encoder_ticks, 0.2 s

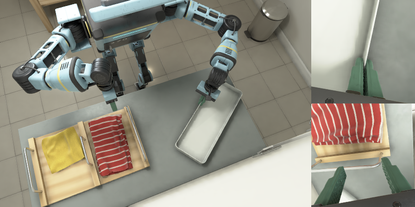R joints 136 44 -81 112 -82 100 -20, 472 -189 231, 25 0 -97, -97 1 -25, 60. L joints 104 54 -78 100 87 -74 -10, 557 253 31, 20 -28 -94, -81 -58 0, 3. Torso joints 411. Base. Camera 870 -183 1205, -31 16 -94, 36 93 4
3593,2547,1123,3326,1119,3186,1819,60,3228,2665,1164,3185,3032,1210,1935,3,411,0,0,2048

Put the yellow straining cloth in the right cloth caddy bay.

3591,2548,1122,3327,1118,3185,1819,60,3237,2647,1152,3166,3060,1209,1855,4,412,0,0,2048
